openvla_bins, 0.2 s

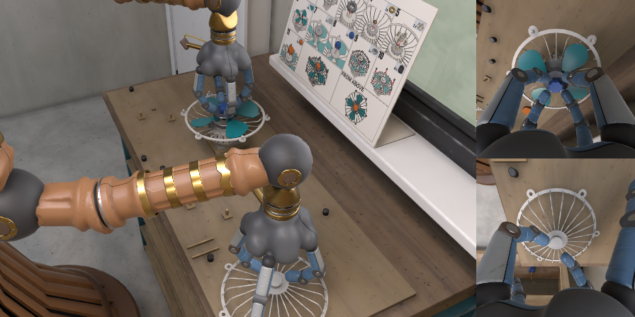R 69 218 884, 0 76 65, 94 22 -25, 39, tips 0 -29 163, 146 0 158, 0 29 163, -143 0 160. L -35 -139 1205, 0 76 65, -29 -62 73, 42, tips 0 31 178, 31 0 179, 0 -31 179, -30 0 179. Base. Camera 819, 0 -76 -65

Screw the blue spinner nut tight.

128 128 128 128 128 128 50 128 128 128 128 128 128 128 128 128 128 128 128 128 128 128 128 128 128 53 128 128 128 127 128 128 128 128 128 129 128 128 128 128 128
